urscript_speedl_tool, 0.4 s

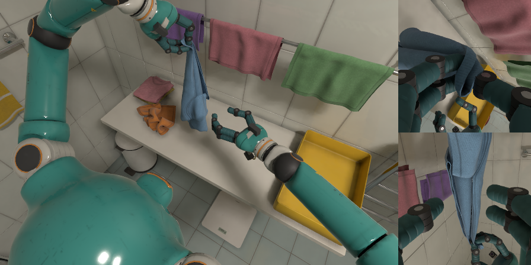R 62 500 445, -59 10 80, -81 -1 -59, 42, tips 0 -30 145, 12 29 147, -12 29 146. L -42 330 556, 50 76 42, 81 -58 9, 0, tips 0 4 143, 12 -8 145, -12 -7 145. Base. Camera 1667, -2 79 61, 100 2 0

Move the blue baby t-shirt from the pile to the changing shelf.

speedl(in_tool([-0.067, -0.039, 0.131, -0.20, 0.12, -0.02]), a=5) # right
rq_move(193) # right
set_thumb([0.000, 0.011, -0.001]) # right
set_index([0.000, -0.008, 0.000]) # right
set_middle([0.000, -0.008, 0.000]) # right
speedl(in_tool([0.000, 0.000, 0.000, 0.00, 0.00, 0.00]), a=5) # left
rq_move(255) # left
set_thumb([0.000, 0.000, 0.000]) # left
set_index([0.000, 0.000, 0.000]) # left
set_middle([0.000, 0.000, 0.000]) # left
set_base([0.000, 0.000, 0.000])
